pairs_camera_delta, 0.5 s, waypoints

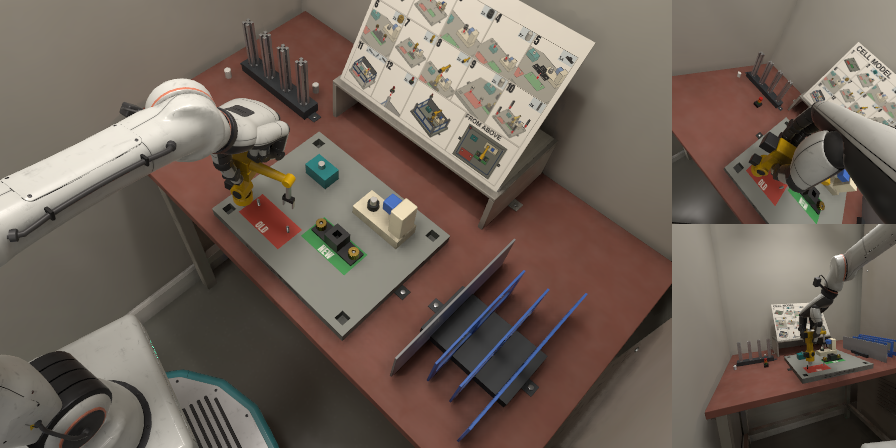R -165 -102 981, -6 53 85, 45 -74 50, 20, tips 22 44 176, 34 85 178, 8 86 178, -14 60 80, -31 60 72. Base. Camera 956, 0 -53 -85

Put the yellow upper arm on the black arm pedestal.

position x=+76 y=+1 z=-17 rotation rx=-4.2 ry=-22.8 rz=-23.4 grip=-15 thumb thumb_x=+2 thumb_y=+22 thumb_z=-7 index index_x=-2 index_y=-12 index_z=-4 middle middle_x=+0 middle_y=-10 middle_z=-4 ring ring_x=+0 ring_y=+0 ring_z=+0 little little_x=+1 little_y=-1 little_z=+1 | base forward=+0 left=+0 turn_left=+0.0
